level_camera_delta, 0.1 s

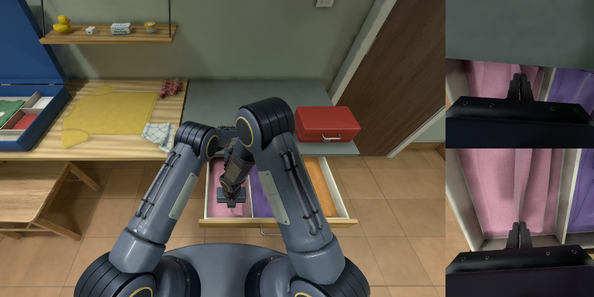R 33 797 317, 0 100 0, 100 0 0, 3. L 63 803 509, 0 100 0, 100 0 1, 2. Base. Head 0 52. Camera 1536, 0 79 61, 100 0 0

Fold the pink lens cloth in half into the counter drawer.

R491510500500500500497 L494508500500500500498 B500500500 E500500
